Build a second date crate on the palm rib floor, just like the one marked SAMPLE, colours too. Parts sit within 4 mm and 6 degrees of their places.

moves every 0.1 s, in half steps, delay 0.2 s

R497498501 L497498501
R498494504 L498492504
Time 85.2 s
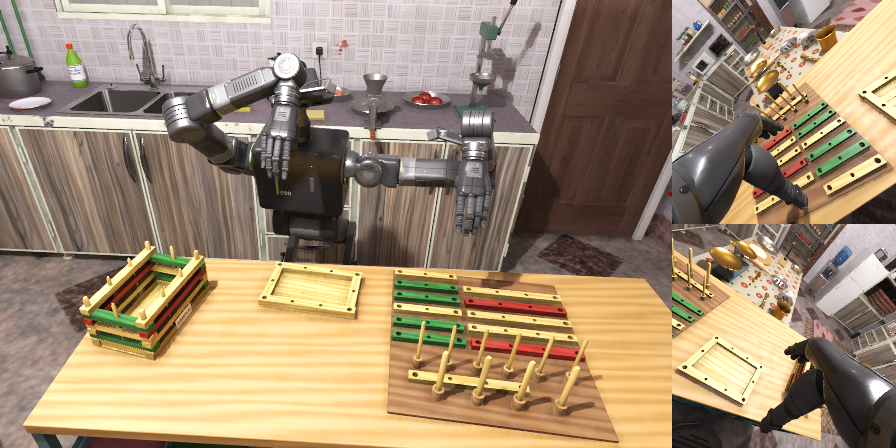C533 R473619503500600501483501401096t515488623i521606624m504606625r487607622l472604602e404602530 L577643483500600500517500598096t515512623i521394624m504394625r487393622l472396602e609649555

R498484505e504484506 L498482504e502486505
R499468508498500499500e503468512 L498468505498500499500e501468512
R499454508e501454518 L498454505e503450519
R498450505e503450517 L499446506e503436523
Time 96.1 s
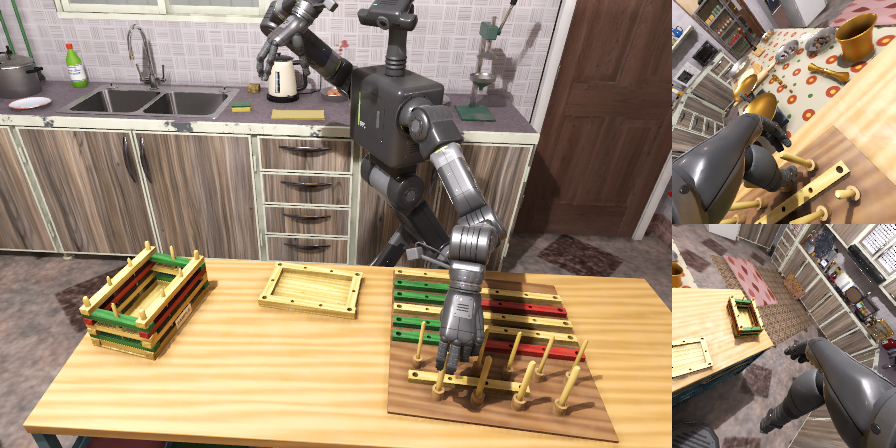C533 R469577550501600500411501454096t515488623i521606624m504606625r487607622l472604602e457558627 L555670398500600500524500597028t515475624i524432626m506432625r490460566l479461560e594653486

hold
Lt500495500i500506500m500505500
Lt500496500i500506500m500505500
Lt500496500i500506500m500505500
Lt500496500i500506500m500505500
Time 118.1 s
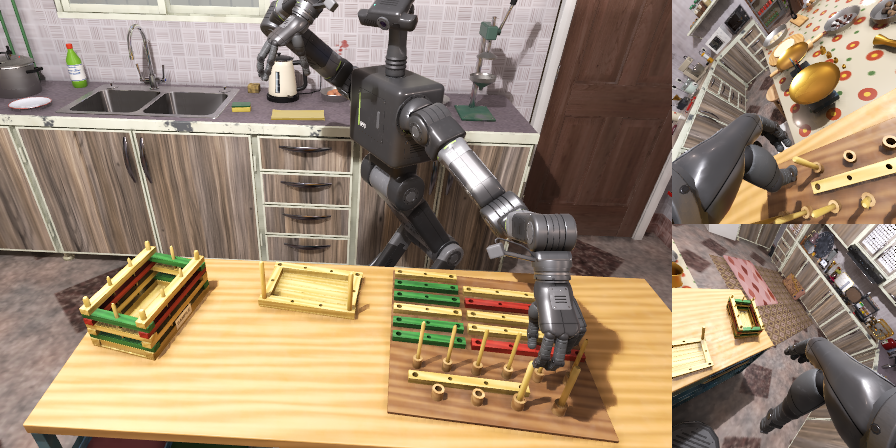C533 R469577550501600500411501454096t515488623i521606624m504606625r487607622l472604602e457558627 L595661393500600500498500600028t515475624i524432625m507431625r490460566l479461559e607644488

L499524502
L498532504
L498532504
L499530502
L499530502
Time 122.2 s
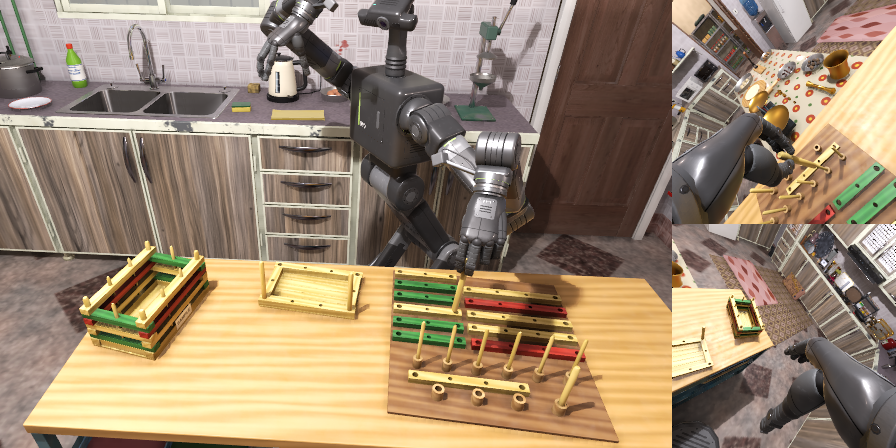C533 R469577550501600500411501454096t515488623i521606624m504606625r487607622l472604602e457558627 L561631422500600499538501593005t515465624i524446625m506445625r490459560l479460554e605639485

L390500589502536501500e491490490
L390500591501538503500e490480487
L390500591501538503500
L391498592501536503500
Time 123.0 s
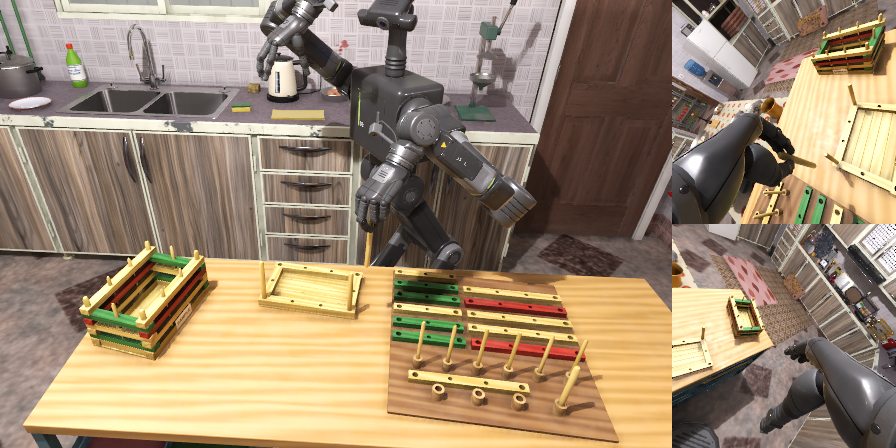C533 R469577550501600500411501454096t515488623i521606624m504606625r487607622l472604602e457558627 L518631457500600499578501563005t515465624i524446625m506445625r490459560l479460554e602629479

L392498590503536503500e470316498
L392500590503536503500e438324507
L390502591503536503500e411364509
L390510589502538505500e397400509
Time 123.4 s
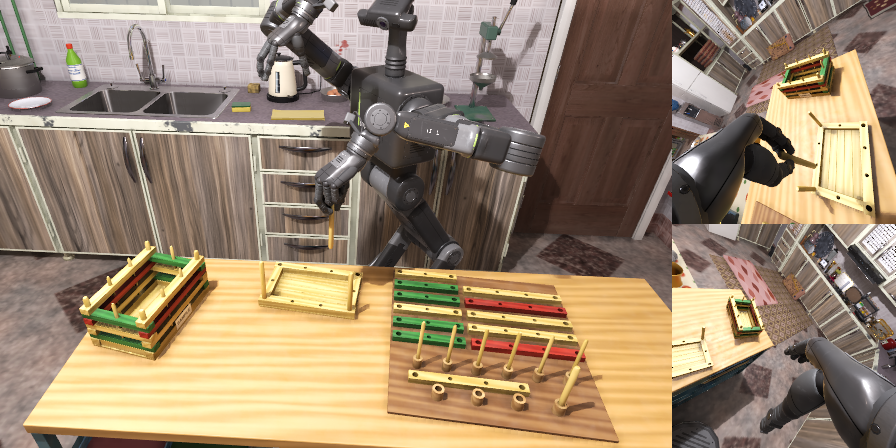C533 R469577550501600500411501454096t515488623i521606624m504606625r487607622l472604602e457558627 L496632475500600499591501542005t515465624i524446625m506445625r490459560l479460554e599596476

L394528586503542503500e390436506
L404550578501538503500e389464503
L418578567501530503500
L441600550502518505500
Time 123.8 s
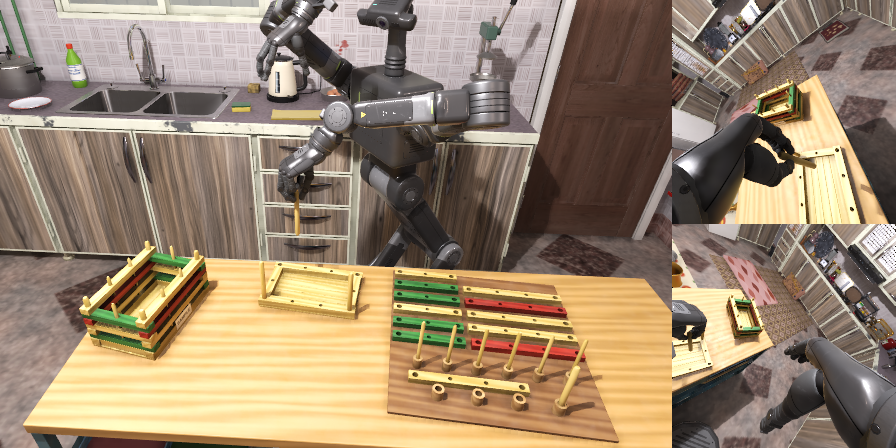C533 R469577550501600500411501454096t515488623i521606624m504606625r487607622l472604602e457558627 L475636493500600499599500515005t515465624i524446625m506445625r490459560l479460554e578573478

L462614536
L482606521
L493580510
L499548502
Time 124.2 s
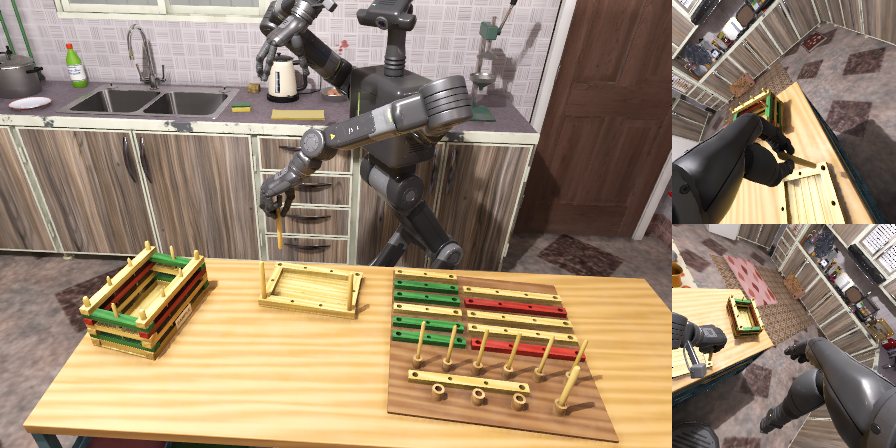C533 R469577550501600500411501454096t515488623i521606624m504606625r487607622l472604602e457558627 L464656502499600500600501505005t515465624i524446625m506445625r490459560l479460554e558572479

L502520501
hold
hold
hold
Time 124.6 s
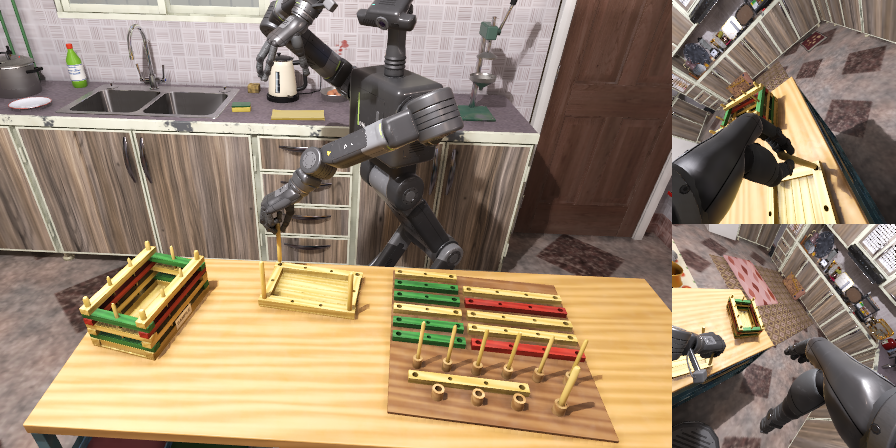C533 R469577549501600500411501454096t515488623i521606624m504606625r487607622l472604602e457558627 L464665502498600500600502505005t515465624i524446625m506445625r490459560l479460554e553578477

hold
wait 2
L503496503
hold
hold
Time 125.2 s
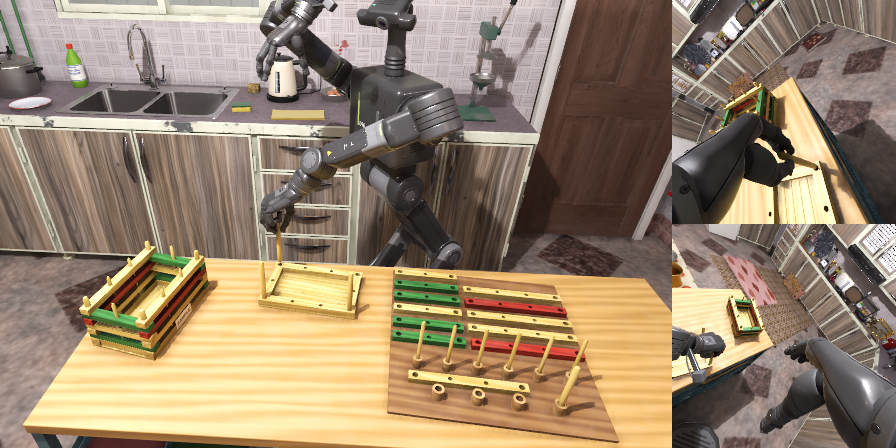C533 R469577550501600500411501454096t515488623i521606624m504606625r487607622l472604602e457558627 L464665502498600500600502505005t515465624i524446625m506445625r490459560l479460554e553578477

hold
L499502506495500498500
L497504507490500498500
L499506508
L500504504
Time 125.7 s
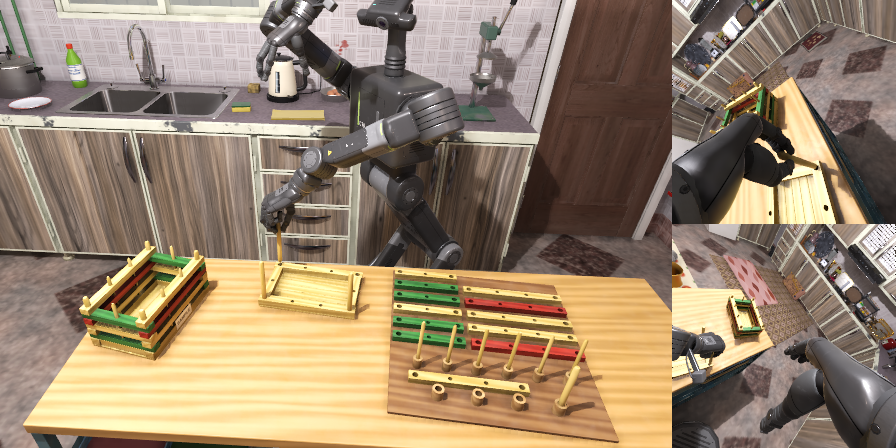C533 R469577550501600500411501454096t515488623i521606624m504606625r487607622l472604602e457558627 L464665502498600499600502505005t515465624i524446625m506445625r490459560l479460554e552578477

hold
hold
L501498503
hold
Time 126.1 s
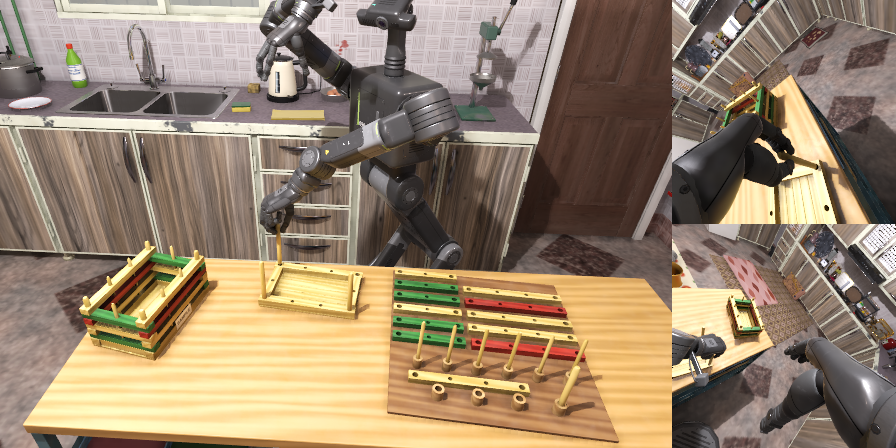C533 R469577550501600500411501454096t515488623i521606624m504606625r487607622l472604602e457558627 L464666503499600496600502505005t515465624i524446625m506445625r490459560l479460554e551578477

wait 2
L501506503
L500516504
L500524504
L500524504
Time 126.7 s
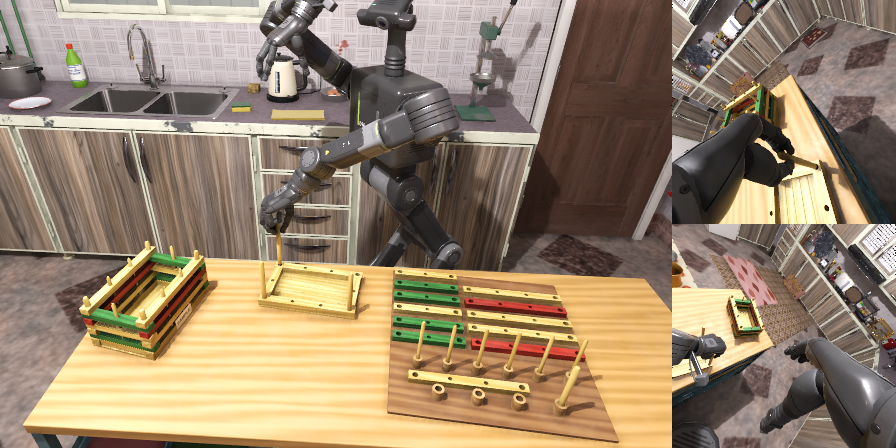C533 R469577550501600500411501454096t515488623i521606624m504606625r487607622l472604602e457558627 L464667503499600496600502505005t515465624i524446625m506445625r490459560l479460554e551579477

L501514503
L501504503
hold
hold
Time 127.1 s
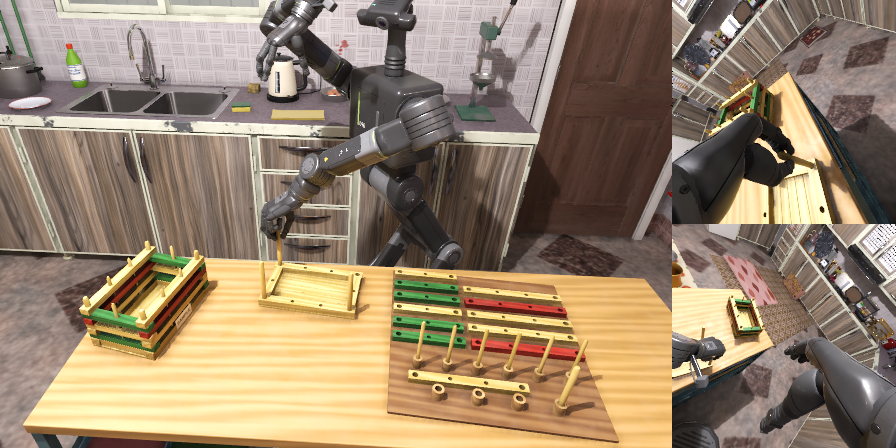C533 R469577550501600500411501454096t515488623i521606624m504606625r487607622l472604602e457558627 L464672503499600496600501505005t515465624i524446625m506445625r490459560l479460554e549582476

hold
Lt499498500
Lt500499500i500501500m500501500
Lt500501500i500499500m500499500
Li500498500m500498500
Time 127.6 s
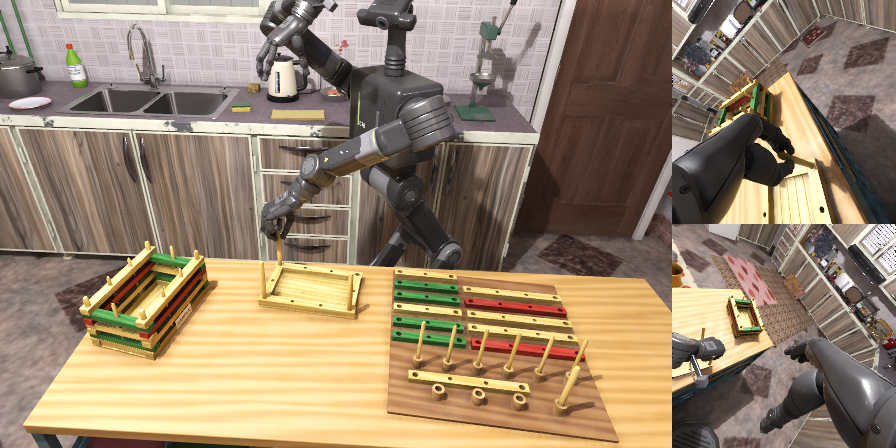C533 R469577550501600500411501454096t515488623i521606624m504606625r487607622l472604602e457558627 L464672503498600496600502505005t515465624i524446625m506445625r490459560l479460554e549582476

Lt500502500i500497500m500498500
Lt500503500i500497500m500497500
Lt500506500i500493500m500493500r500500501l500500501
Lt500509500i500488500m500489500r500500502l500500502
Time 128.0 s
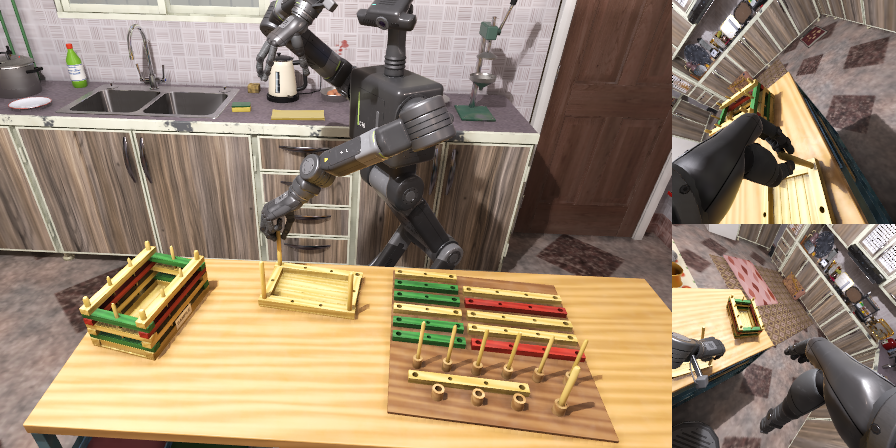C533 R469577550501600500411501454096t515488623i521606624m504606625r487607622l472604602e457558627 L464672503499600496600502505008t515467624i524445625m506443625r490459560l479460554e549582476

Lt500506500l500500503
Lr500500502
Lr500500502l500500502
Lr500500502
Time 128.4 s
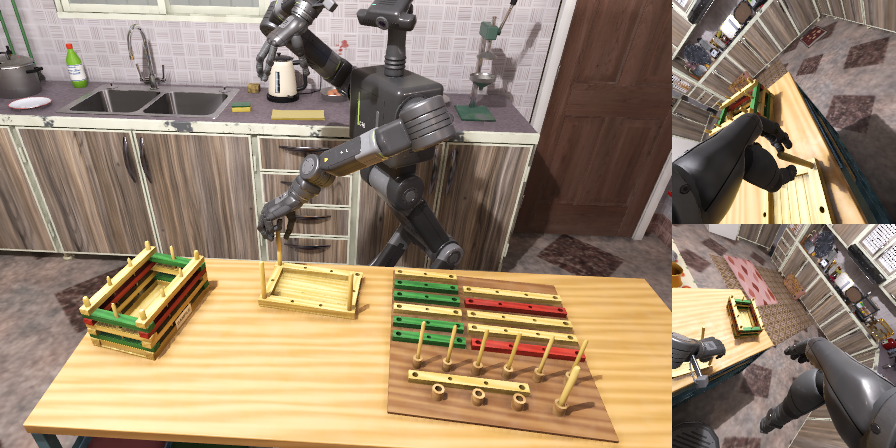C533 R469577550501600500411501454096t515488623i521606624m504606625r487607622l472604602e457558627 L464672503499600496600502505027t514475624i524433625m506433625r490459562l479460556e549582476

L501494503r500500502l500500501
L501476503l500500501
L499454502r500501502
L498434504498500499500e516458514
L502430505l501501501
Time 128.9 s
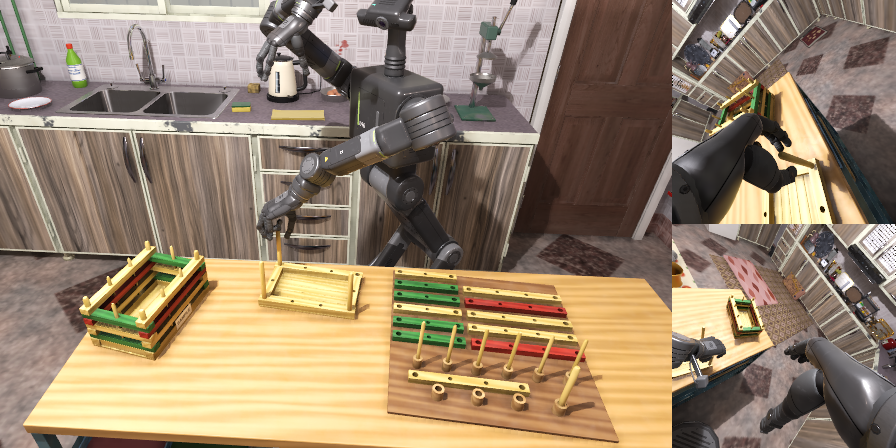C533 R469577550501600500411501454096t515488623i521606624m504606625r487607622l472604602e457558627 L464670503499600496600502505029t514476624i524432625m506431625r490459565l478460559e549581476

L502452505
hold
L499496502
hold
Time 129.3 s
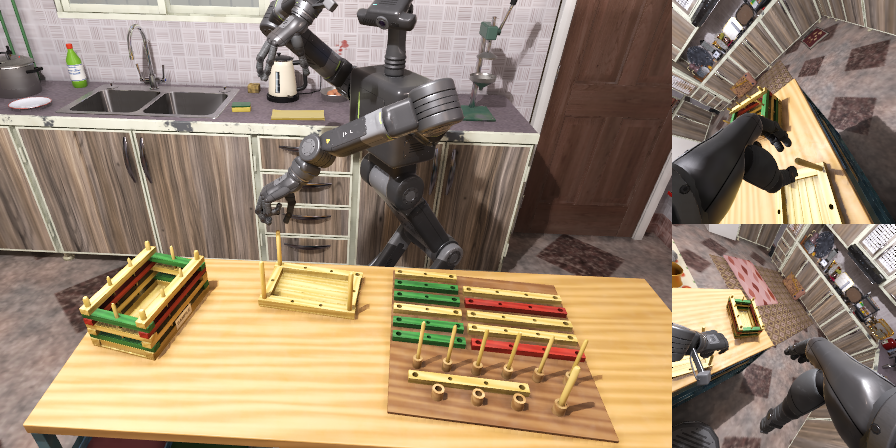C533 R469577550501600500411501454096t515488623i521606624m504606625r487607622l472604602e457558627 L464658503499600495600502505029t514476624i524432625m506431625r490460566l479461560e553573479

hold
B497502505
B489508519
B478515537
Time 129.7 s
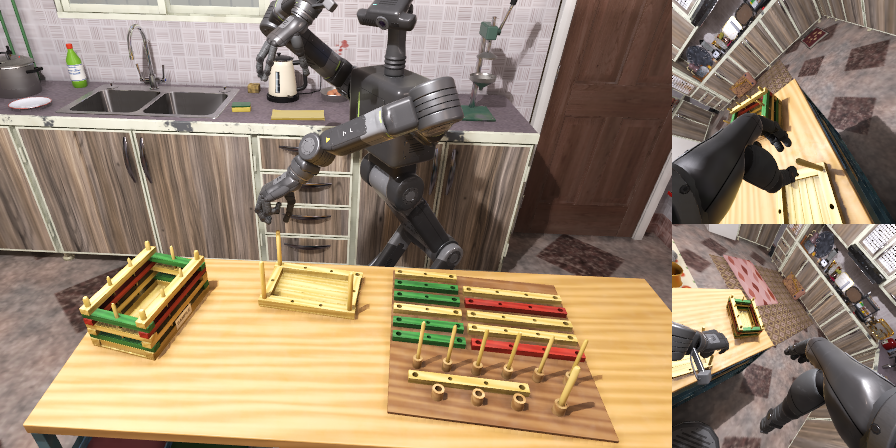C533 R469577549501600500411501454096t515488623i521606624m504606625r487607622l472604602e457558627 L463658503499600496600501505029t514476624i524432625m506431625r490460566l479461560e553573479

B469521552
B465523557
B468521552
B476516539
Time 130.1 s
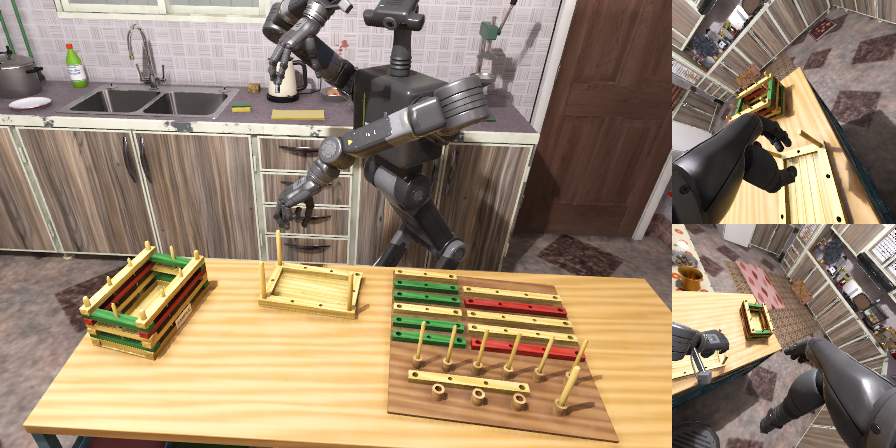C533 R482577542502600500416501446096t515488623i521606624m504606625r487607622l472604602e465557618 L481658496500600495599501514029t514476624i524432625m506431625r490460566l479461560e574573479

B489508520
hold
hold
L494502499501500498500
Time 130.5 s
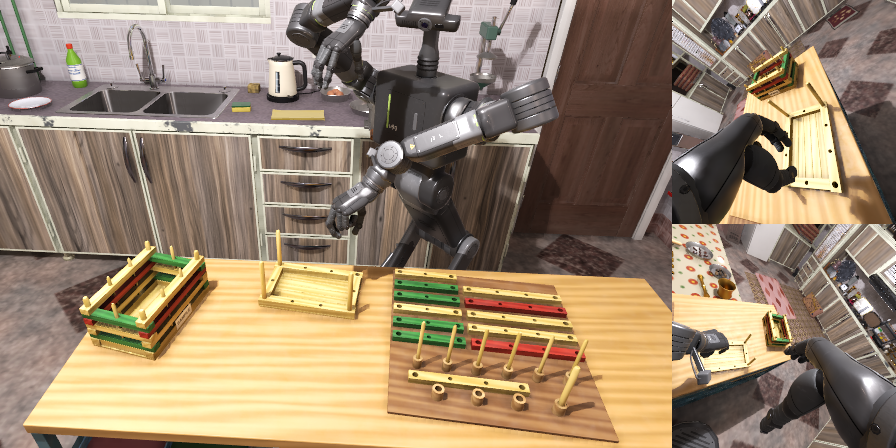C533 R506576534500600500422500437096t515488623i521606624m504606625r487607622l472604602e475558607 L509657488499600495597502525029t514476624i524432625m506431625r490460566l479461560e599573482

L510498498
hold
hold
hold
